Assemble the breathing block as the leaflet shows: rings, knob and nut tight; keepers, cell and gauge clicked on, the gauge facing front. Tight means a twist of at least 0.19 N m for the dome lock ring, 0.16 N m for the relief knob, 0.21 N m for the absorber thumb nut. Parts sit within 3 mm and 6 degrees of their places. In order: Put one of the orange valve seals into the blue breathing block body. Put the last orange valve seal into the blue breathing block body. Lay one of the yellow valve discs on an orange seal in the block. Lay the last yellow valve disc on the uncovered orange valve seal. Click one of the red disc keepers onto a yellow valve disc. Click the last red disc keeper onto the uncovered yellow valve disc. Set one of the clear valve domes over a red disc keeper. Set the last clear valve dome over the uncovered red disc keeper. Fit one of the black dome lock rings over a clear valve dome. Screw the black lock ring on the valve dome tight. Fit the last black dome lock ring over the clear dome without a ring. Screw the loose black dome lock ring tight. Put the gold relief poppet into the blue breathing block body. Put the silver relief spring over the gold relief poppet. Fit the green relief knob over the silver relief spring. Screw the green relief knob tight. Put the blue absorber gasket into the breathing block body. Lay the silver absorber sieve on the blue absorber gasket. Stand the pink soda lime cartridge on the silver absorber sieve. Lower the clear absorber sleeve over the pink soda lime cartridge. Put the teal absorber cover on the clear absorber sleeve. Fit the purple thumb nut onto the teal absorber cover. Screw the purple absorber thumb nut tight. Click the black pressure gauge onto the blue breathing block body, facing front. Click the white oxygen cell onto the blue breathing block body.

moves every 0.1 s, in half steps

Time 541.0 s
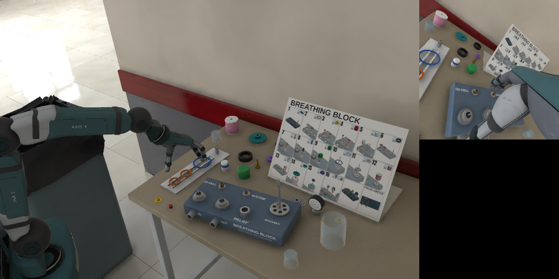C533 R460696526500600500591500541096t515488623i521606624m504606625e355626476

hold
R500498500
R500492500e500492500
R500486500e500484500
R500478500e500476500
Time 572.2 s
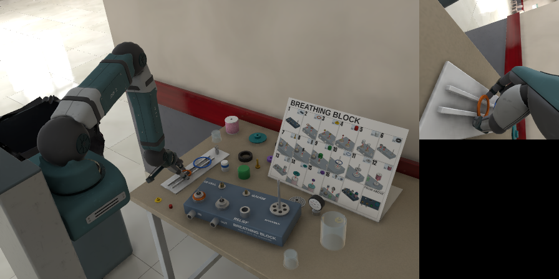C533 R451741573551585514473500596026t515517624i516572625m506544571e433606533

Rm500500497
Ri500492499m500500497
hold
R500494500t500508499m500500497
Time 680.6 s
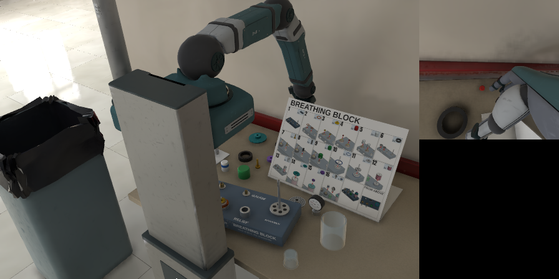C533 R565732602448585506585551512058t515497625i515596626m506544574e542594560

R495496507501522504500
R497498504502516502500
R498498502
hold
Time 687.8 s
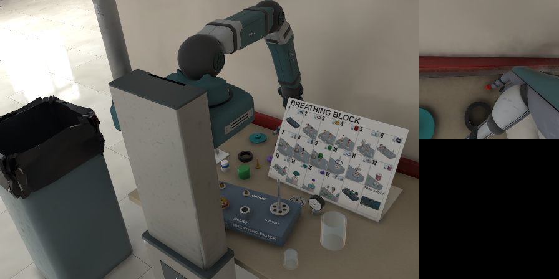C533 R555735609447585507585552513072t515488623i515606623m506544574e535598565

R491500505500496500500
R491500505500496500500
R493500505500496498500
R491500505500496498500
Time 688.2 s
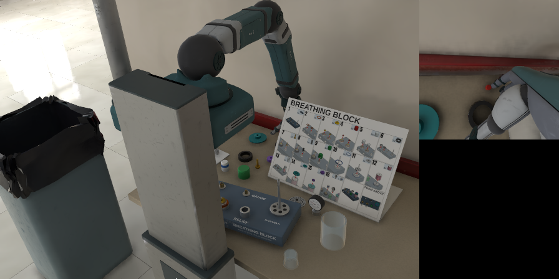C533 R553735610447585506584551515072t515488623i515606623m506544574e534598565

R491500503500496500500
R491500505500494500500
hold
R498500502
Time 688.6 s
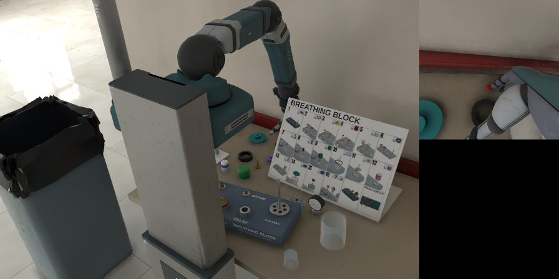C533 R551736610447585504584551518072t515488623i515606623m506544574e533598566

hold
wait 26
R498500500500498500500
R494500499500494500500
R492500501500492498500
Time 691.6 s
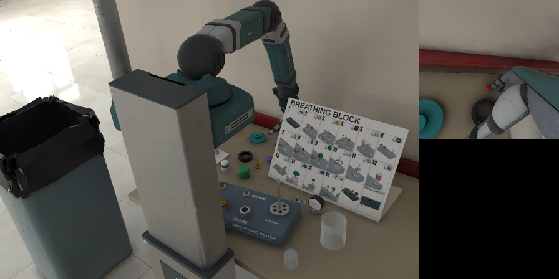C533 R551736610448585503584551519072t515488623i515606623m506544574e533598566

R491500503500490498500
R491500505500492500500
R493500503498492500500
R493500503498492500500
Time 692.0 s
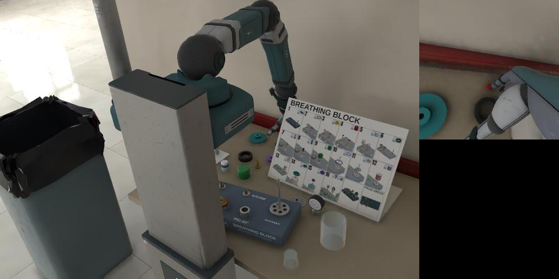C533 R549736611448586499583550524072t515488623i515606623m506544574e532598567

R491500503500492498500
R491500505500490498500
R491498505500490498500
R491500505500492500500
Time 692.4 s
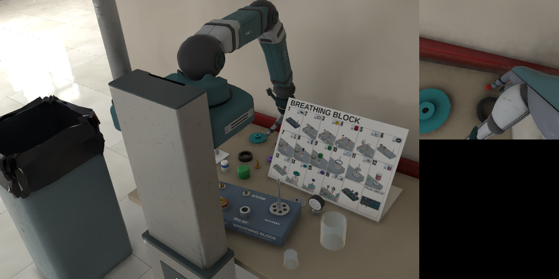C533 R548736611449586496582550529072t515488623i515606623m506544574e531598568

R493500503498492500500
R493500503498492500500
R491500503500492498500
R491500503500492498500
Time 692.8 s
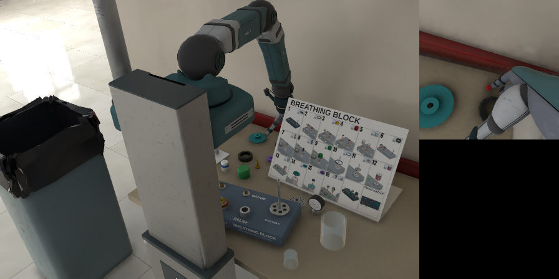C533 R546736612450586492580549535072t515488623i515606623m506544574e530598568

R493500505500490498500
R495500503
hold
hold
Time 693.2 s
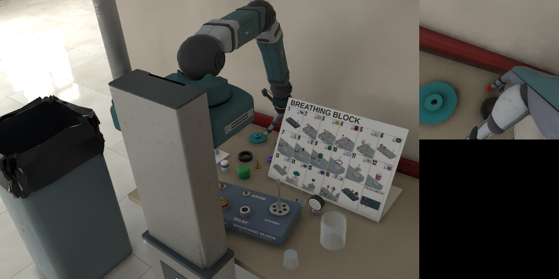C533 R545736612451587490579549538072t515488623i515606623m506544574e529598569

hold
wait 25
R501500496
R502500490
R502498490
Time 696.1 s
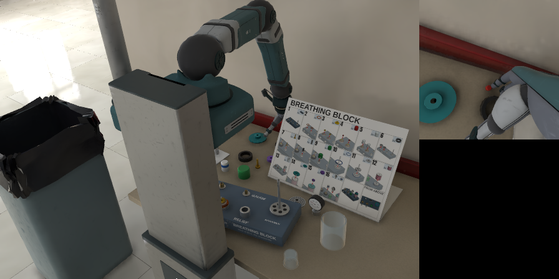C533 R545736611451587490579549538072t515488623i515606623m506544574e529597568

R499498492
R497500491
R495500493
R494500501500498500500
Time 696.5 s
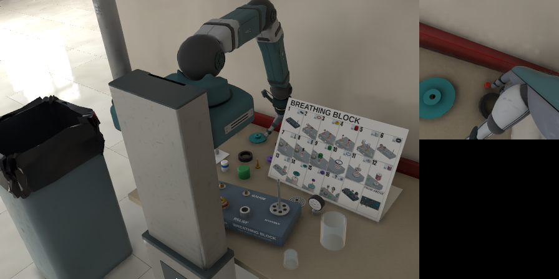C533 R545736610451587490579548538072t515488623i515606623m506544574e530596568

R491500505
R491500507498496500500
R491500509
R491500509500498500500
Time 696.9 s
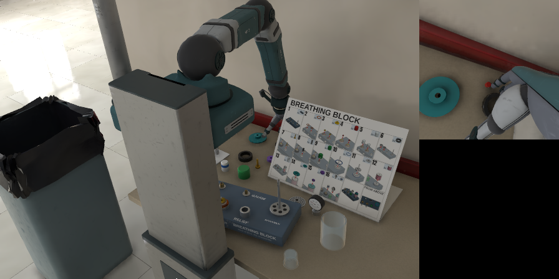C533 R542736611451587488578549540072t515488623i515606623m506544574e528597569

R493500507500498500500
R493500507500496500500
R493500507500496500500
R493500507
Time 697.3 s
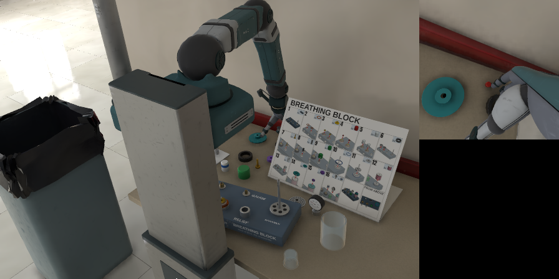C533 R541736613452587487577549542072t515488623i515606623m506544574e527597570

R491500507500498500500
R491500507500496500500
R493498509500496500500
R495498507
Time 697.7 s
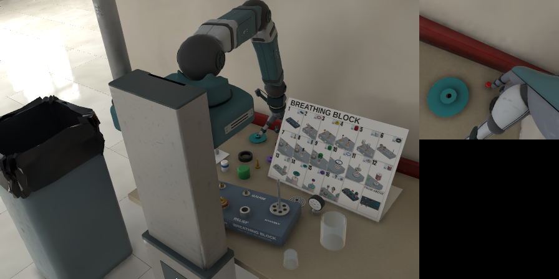C533 R539736614452587486576549543072t515488623i515606623m506544574e526598570

hold
hold
hold
hold
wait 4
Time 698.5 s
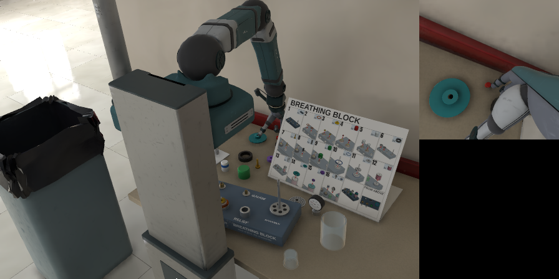C533 R539736614452587486576549543072t515488623i515606623m506544574e525598571

R502494498500494498500
R503488496500490498500
R505484495501488496500
R505486495503486496500t500505501i500495502
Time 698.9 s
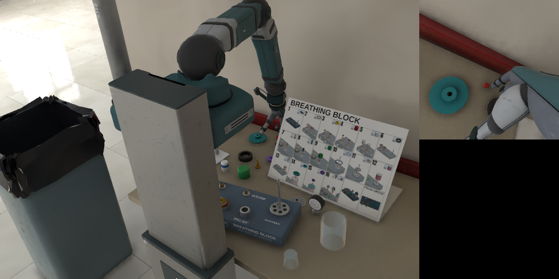C533 R540733614455588483573547549071t515488623i515606623m506544574e526595570

R506492499505482493500
R506500503508476489500t500509501i500490502
R507502505510474487500t500507501i500493501
R507502507510472485500t500507500i500490500
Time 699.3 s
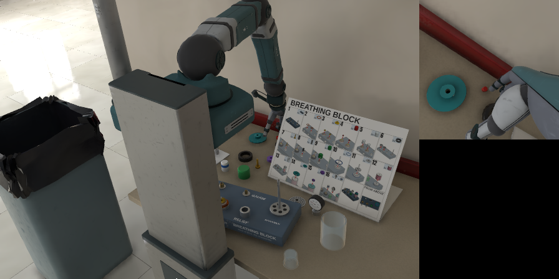C533 R542733614465592482567538564057t515497625i515595626m506544574e526594570

R507502507510472485500t500505500i500497500
R507502509508472485500t500509500i500492500
R506500511509472483500t500502500i500499500
R506502511509472483500t500506500i500494500m500500498
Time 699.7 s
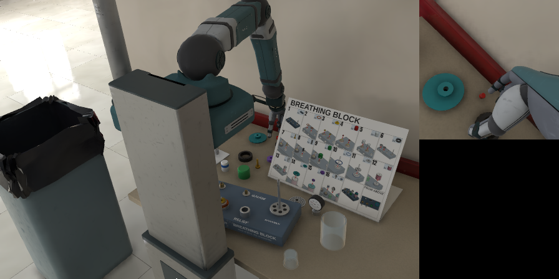C533 R543733616478596482557527578047t515504625i515589626m506544574e526594570

R504504511509472483500t500509500i500494500m500500501
R504508511507474483500t500511500i500490500
R504510513507474483500t500511500i500490500
R504512513509474481500t500510500i500490500
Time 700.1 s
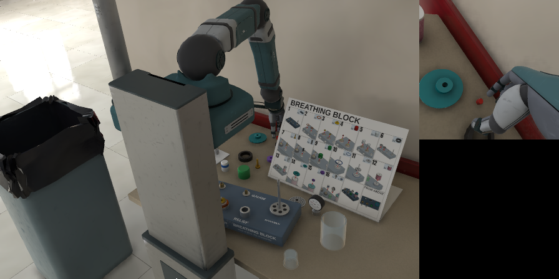C533 R545735619494599485543516589033t515514625i515580626m506544574e525596571

R502510512509476481500t500509500i500494500
R500508512509476481500t500509500i500493500
R500508514509476479500t500509500i500493500
R500510512509478479500t500503500i500493500
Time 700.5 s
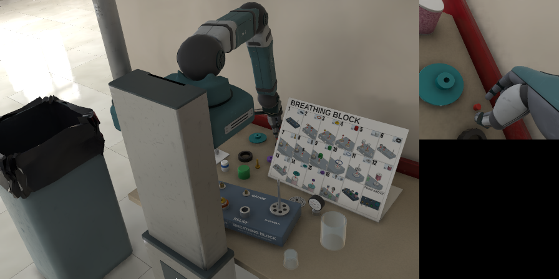C533 R546737622510599492527505596018t515525625i515571626m506544575e524600571

R501506508506486487500t500504500i500494500
R500502502503494494500t500504499i500494499m500500499
Rt500500499i500498499m500499500
Rt500501500
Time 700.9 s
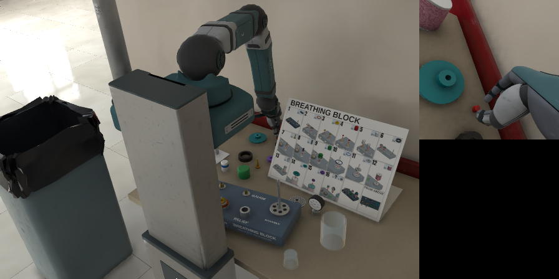C533 R546738623517598496521501598010t515528624i515564625m506544574e523601572

Rt500499500i500501500
R500504498
R501508496
R501510496
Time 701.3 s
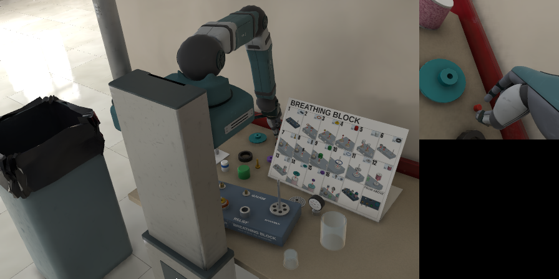C533 R546739622517598496521501598011t515528624i515565625m506543575e523602571

R502512498
R502512500
R500512500
R498510500
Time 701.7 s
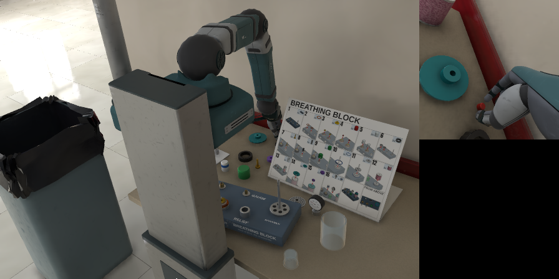C533 R546742622517598496521501598011t515528624i515565625m506543575e523605571

R498508500
R500504500
R500504498
hold
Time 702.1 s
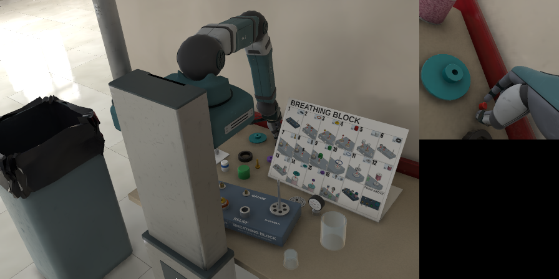C533 R546742622517598496521501598011t515528624i515565625m506543575e523606571

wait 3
R500500500
R498498500t500504500i500496500
hold
Rt500504500i500496500
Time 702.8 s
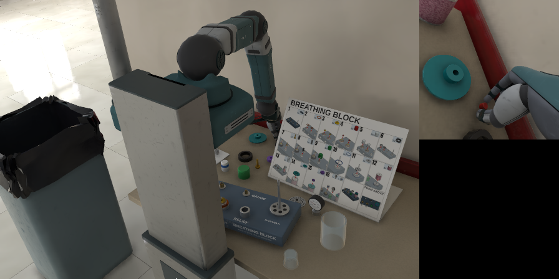C533 R546742622517598496521501598006t515531624i515562625m506543574e523606571

Rt500504500i501495500
hold
Rt500503500i501495500
Rt499500500i500499500
